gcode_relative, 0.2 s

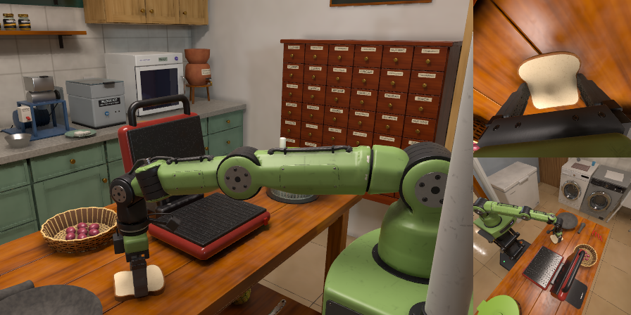R 547 234 20, 0 0 -100, -86 51 0, 94. Camera -120 688 559, 61 -74 -30, -77 -64 0

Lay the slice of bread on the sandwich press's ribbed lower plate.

G91 G1 X-0.4 Y-0.5 Z-4.5
